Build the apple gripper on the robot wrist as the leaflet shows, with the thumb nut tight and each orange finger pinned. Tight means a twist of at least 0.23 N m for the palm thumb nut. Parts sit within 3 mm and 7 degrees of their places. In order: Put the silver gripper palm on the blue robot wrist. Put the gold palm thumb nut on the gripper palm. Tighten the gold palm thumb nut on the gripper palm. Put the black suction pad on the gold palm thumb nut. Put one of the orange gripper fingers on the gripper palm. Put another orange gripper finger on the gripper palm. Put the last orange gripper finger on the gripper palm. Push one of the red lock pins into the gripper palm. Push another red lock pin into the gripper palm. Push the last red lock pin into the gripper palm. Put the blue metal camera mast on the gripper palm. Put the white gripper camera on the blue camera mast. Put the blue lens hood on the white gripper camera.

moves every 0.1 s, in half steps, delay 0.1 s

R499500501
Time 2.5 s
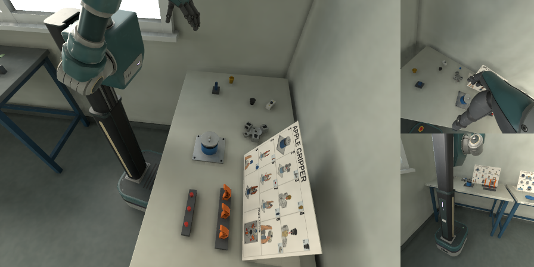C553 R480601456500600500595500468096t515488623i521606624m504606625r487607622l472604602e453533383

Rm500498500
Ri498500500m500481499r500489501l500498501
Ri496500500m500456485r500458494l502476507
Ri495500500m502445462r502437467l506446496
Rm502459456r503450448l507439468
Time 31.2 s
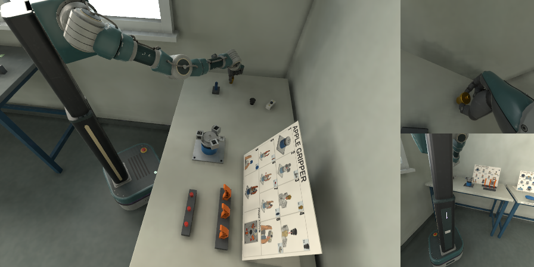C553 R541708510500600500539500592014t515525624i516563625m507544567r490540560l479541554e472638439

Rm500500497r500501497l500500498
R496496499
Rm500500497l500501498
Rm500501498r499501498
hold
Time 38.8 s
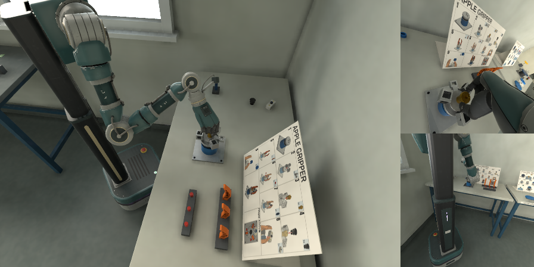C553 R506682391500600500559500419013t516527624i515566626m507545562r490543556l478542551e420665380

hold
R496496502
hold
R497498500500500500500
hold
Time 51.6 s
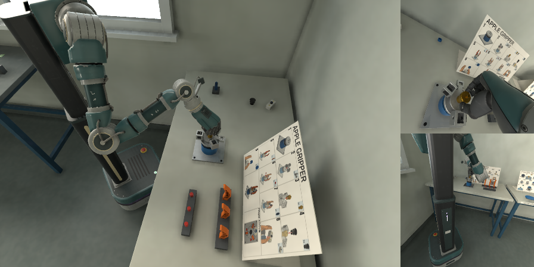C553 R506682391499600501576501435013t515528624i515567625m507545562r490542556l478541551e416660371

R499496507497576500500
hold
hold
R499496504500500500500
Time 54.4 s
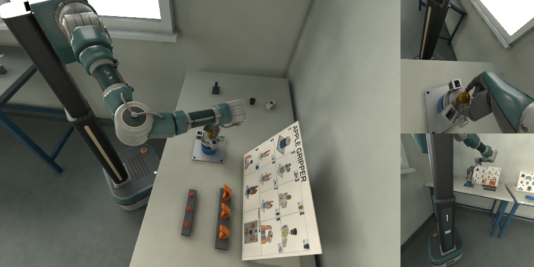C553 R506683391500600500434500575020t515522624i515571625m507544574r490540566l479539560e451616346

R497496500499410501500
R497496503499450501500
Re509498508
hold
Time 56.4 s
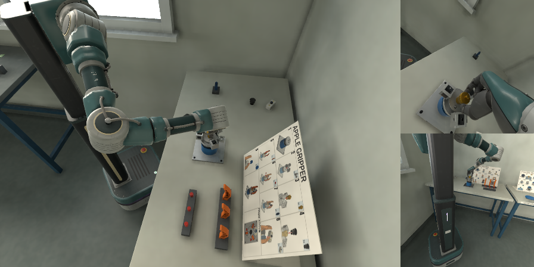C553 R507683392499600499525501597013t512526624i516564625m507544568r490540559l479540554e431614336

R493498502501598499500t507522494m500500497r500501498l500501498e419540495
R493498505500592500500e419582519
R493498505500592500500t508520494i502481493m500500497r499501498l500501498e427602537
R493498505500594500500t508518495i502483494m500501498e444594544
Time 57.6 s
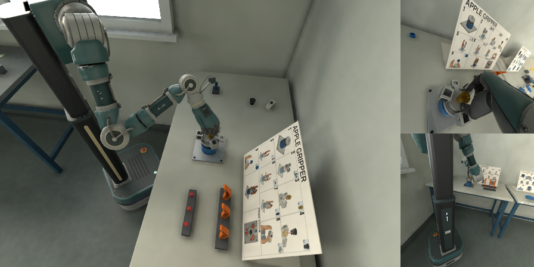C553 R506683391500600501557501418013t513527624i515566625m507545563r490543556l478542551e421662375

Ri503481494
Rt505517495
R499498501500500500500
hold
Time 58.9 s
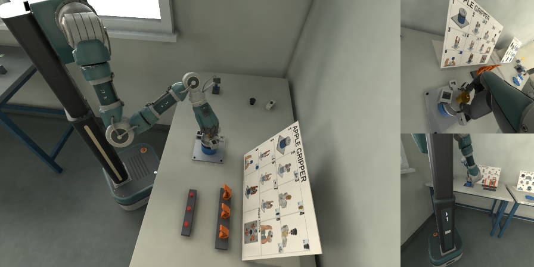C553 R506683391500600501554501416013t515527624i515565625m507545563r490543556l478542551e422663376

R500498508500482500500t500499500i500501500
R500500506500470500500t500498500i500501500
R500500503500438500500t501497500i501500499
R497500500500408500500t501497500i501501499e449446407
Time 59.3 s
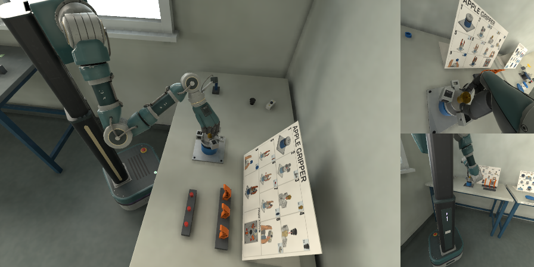C553 R507683392499600500570501428017t514525624i514569626m507545563r490543556l478542551e418660369

R494498500500392500500
R494498500501390499500i500502500
R497498500501390499500
R497498500501390499500m500499505r500498504l500498504
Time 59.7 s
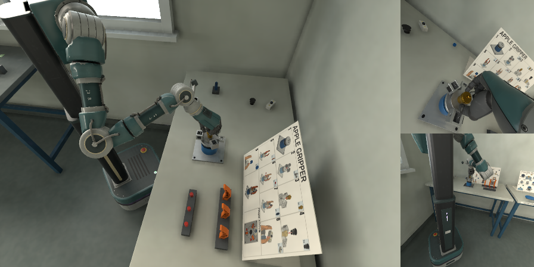C553 R506683392499600499600501499019t515523624i515570625m507545563r490543556l478542551e410642348

R500496500503398500500m500499507r500499504l500499503
R500496500503408500500m500499507r500499503
R501498501501412499500m499500505r500500502l500500502e548440476
R500498503501412499500i500501500m499500504r500500502
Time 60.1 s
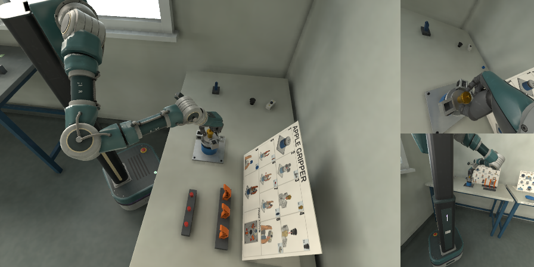C553 R506683391499600499575501566019t515523624i515570625m507544570r490541560l478541554e419623337

R500498503503410500500r500500502
R500498503501404501500m500500502r500500502l501498503
R500498503500396500500r500500502
R499498501500400500500r500500502l501499503
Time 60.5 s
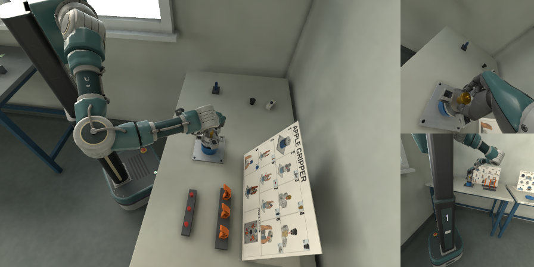C553 R506683392500600499514501599020t515523624i515572625m506543574r490541562l478539557e434618339

R497498500500408500500r500500502
R499496499500412500500
R499496499500416500500r500499501e559518542
R497498500500418500500r500499501
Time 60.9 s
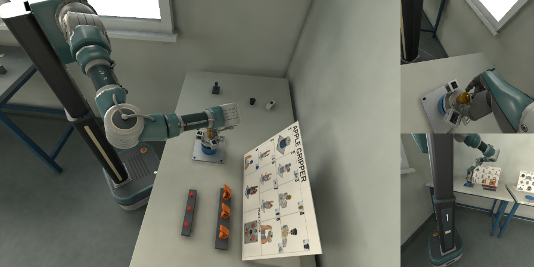C553 R506683392501600500455501589020t515522624i515572625m506543574r490541564l479539559e447614344

R496500502499410501500
R497498503499402501500r500500501e553520552
R497498503500428500500r500500501
R497500500499470499500
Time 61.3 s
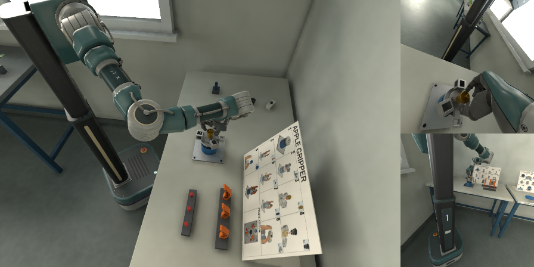C553 R507682392500600501406500535020t515523624i515572625m506543574r490540566l479539559e460620355

hold
R496498502
R497498503t500501500
R497500503500504500500t500504500i500496500e504492498
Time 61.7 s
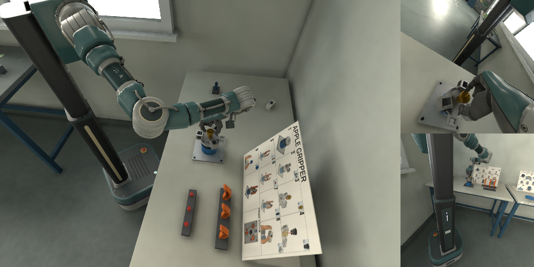C553 R506682392501600500404500529020t515523624i515572625m506543574r490540566l479539559e460620355

R496500502500512500500t500504500e503486494
R496498499500526500500t500504500i500496500
R496498499500542500500t500501500i500496500
R496498499500562500500t501500500i499498500
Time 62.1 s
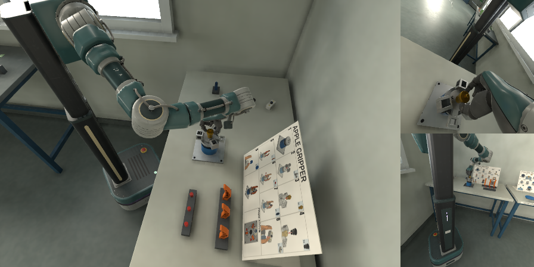C553 R506683392500600500409500542015t515525624i516568625m506543574r490540566l479539559e458617352

R496498499500578500500t501507499i500494499m500500499r500500499
R497498500500580500500t502516496i502487496m500500497r500500497l500501498e473438458
R496498502501562499500t502523493i503481493l501500497
R496498502501544499500t504522493i503482494m500500497r500500497l501500497
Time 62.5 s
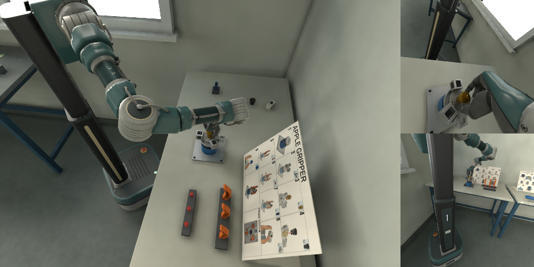C553 R506683391500600499444500583013t513526624i516566625m506543572r490540564l479539558e453605344

R496498502501536499500t505523493i503482494m500500497r500500497l501501497e492456485
R495498503500534500500m500500497r500500497l500500498e488466487
R493498502500532500500m500500497r500500497l500500498e478494486
R493498502500532500500m500500497r500500497l500500498
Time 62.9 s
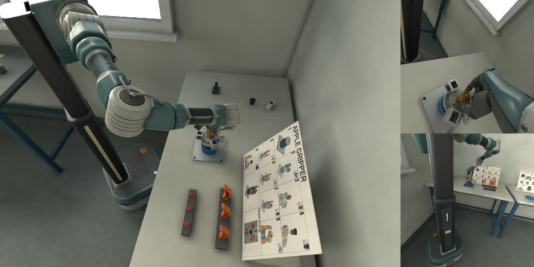C553 R507683392500600499468501595012t513527624i517565625m506544568r490540561l479539555e450598341

R493498502501536499500e448548480
R492498503500562500500t506522493i501482494m500500497r500501498l500501498e422566476
R493498502500592500500e402554472
R493498502500600500500
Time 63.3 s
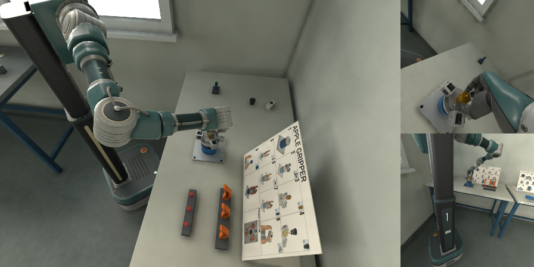C553 R507683392500600499497501600013t512526624i517564625m506544565r490540558l479540553e441607338

R493498502501594499500t507523493i503483494m500501498r499501499l500501499e423526485
R493498502501588499500e419554498
R493498502500586500500e419594519
R495498503500586500500r500501499e426614538
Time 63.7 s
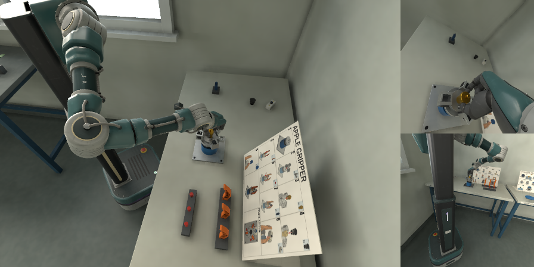C553 R506683391500600500562500578013t512527624i515565625m506544563r490542557l478541551e423614334

R495498506499592499500
R495498506499600499500e464602562
R496498507500606500500e483606579
R497498506500614500500e509604592
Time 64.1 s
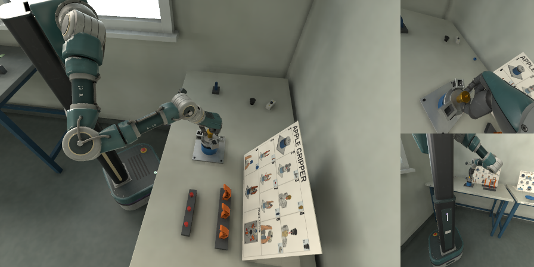C553 R506683391499600500599501511012t513529624i515566625m506545562r490542556l478541551e410643349

R499500507499618499500t508520494i503480494r500501499l500501500
R499500507497620500500
R500498508499608501500
R500498508499566501500
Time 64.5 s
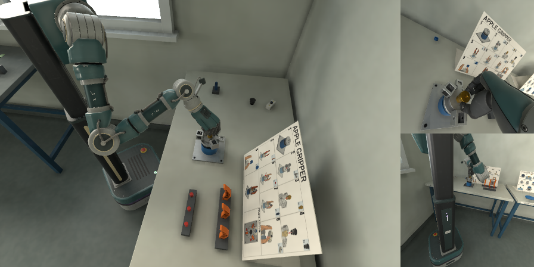C553 R506683391500600501573500432012t515529624i516567625m506545562r490543556l478542551e419660371

R502498507
hold
hold
R499500501t505519494
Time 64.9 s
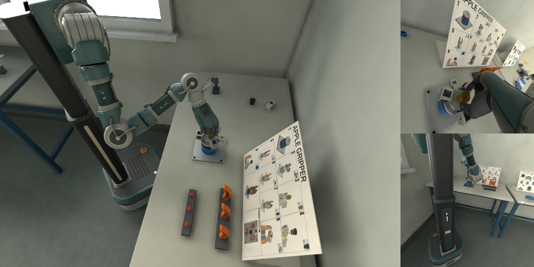C553 R506683391499600500559500419012t515529624i516567625m506545562r490543556l478542551e421662374

hold
hold
hold
R502498507500496500500t504515496i502484495
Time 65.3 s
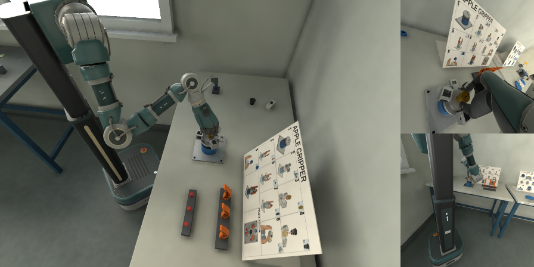C553 R505683391499600500559500420012t515529624i516567625m506545562r490543556l478542551e421662374

R503498508500492500500t501506499i500494499
R505498507501482499500t500499500i500501500
R505498507501468499500
R502500504500434500500t501499500i501501500
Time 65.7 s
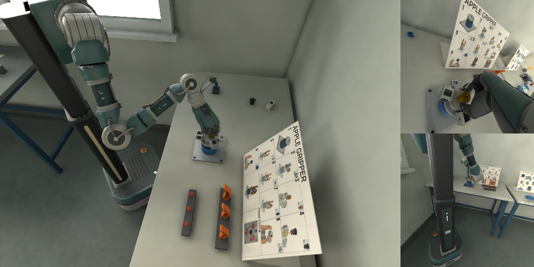C553 R506683392500600500570500428015t514527624i515569626m506545562r490543556l478542551e419660371

R499500501500402500500t501498500i501502500e452438404
R496498499500386500500t501497500i501503500
R496496499501382499500i500501500
R497496500501388499500
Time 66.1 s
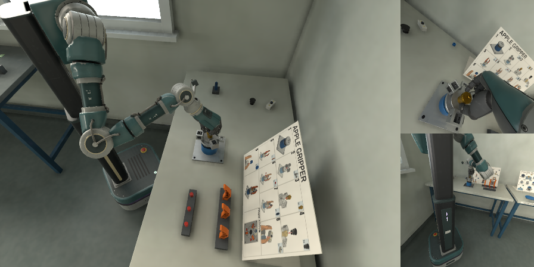C553 R506683392499600499600501499019t515524624i516571625m506545562r490543556l478542551e411644350

R499496501501394499500t500499500m500499505r500498504l501498503
R500496503501400499500m500499506l500499503
R501498501501408499500m500500506r500498507l500499504e548426468
R501498501503412500500m500500506r500500504l500499502
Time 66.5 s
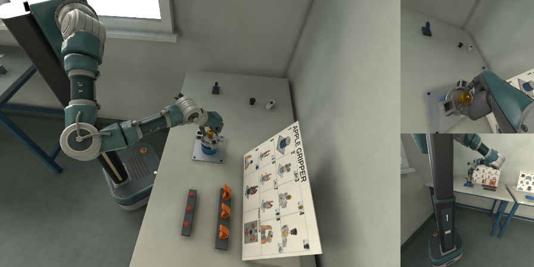C553 R506683391499600499574501567019t515523624i516570625m506544568r490541560l478541554e418623337

R500498503503408500500i499501500m500500506r500500504l501498504
R500500503501404499500m500499504r500500502
R500498503500400500500m500500502r500500502l501499503
R497498503500396500500r500500502
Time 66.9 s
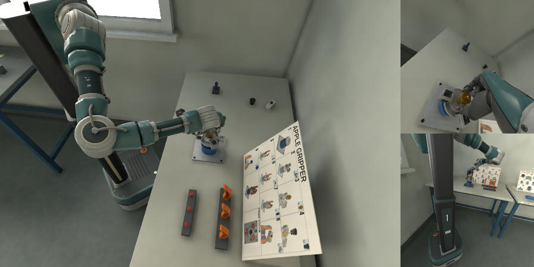C553 R506683392500600499512501599020t516523624i515571626m506543574r490541564l479539558e433618338

R497498500501398501500t499500500
R499498499501408501500r500499501l500500501
R498496496500416500500e565514542
R497498497499412499500
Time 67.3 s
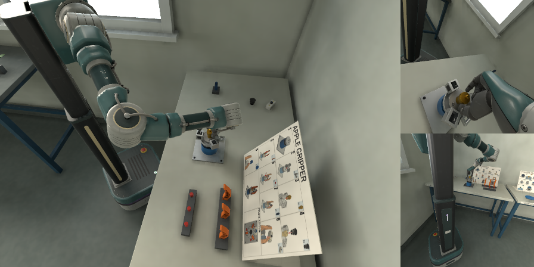C553 R506683392500600500452500588020t515522624i515572626m506543574r490540566l479539559e447614343

R494500500497402500500
R497498500497412500500
R499498501499450501500
hold
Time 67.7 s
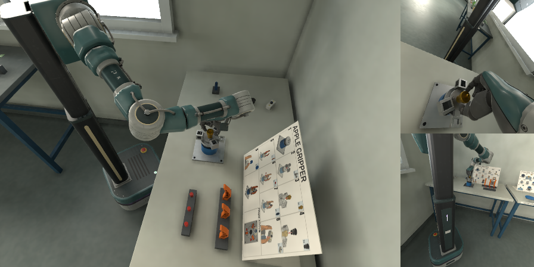C553 R507683391500600500409500541020t515522624i515572626m506543574r490540566l479539559e458621354

hold
hold
hold
R497498503500506500500t500502500i500498500
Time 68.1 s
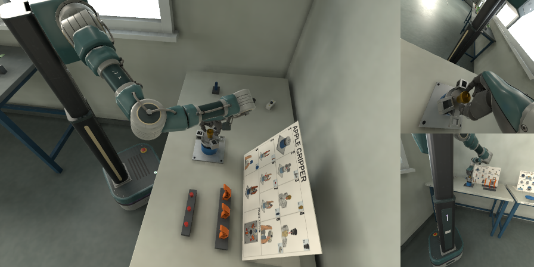C553 R506683391500600500408500540020t515522624i515572626m506543574r490540566l479539559e458621354

R497498503500514500500t500505500i500494500e498490493
R497498500499530499500
R497498500499546499500t500505500i500495500
R497498500501560499500t501504499i501495499
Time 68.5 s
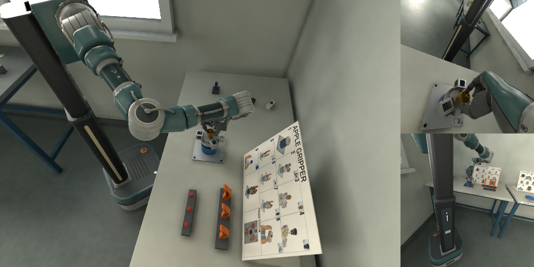C553 R507683392500600499419500559015t514526625i515568626m506543574r490540566l479539559e456618351

R497500500501570499500t502512497i502487496m500500498r500500498l500501498
R497500500500574500500t503519494i503480493m500500497r500500497l501500497
R496498502500576500500t504520494m500500497r500500497l501500497e447496466
R494498500501576499500m500500497r500500497l501501497e429528471
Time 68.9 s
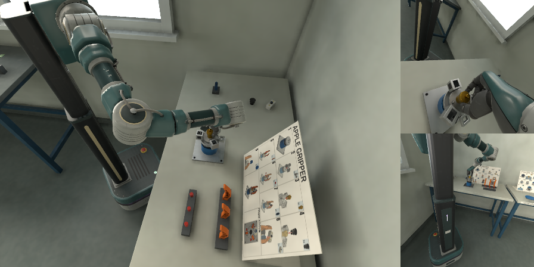C553 R507683392500600499461501592012t513527624i516564625m507543571r490540563l479539557e447613343

R494498497501578499500t505521493m500500497r500500497l501500497
R494498500500588500500m500500497r500500497l500500498
R493498502500602500500m500500497r500500497l500500498
R493498502500606500500
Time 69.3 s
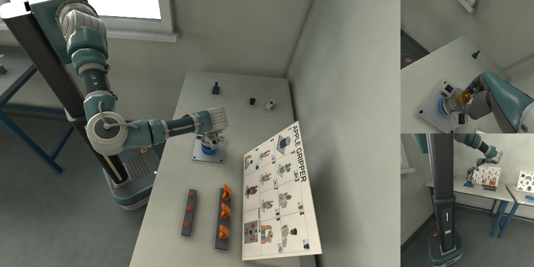C553 R507683391499600499516501599012t513527624i515564625m507543568r490540560l479539554e435618339

R492496503500602500500m500500497r500501497l500501498e414548501
R493496505499598499500e417584527
R493498505499598499500e432590541
R495498506499596499500t508520494m500501498r499501499l500501499e452584548
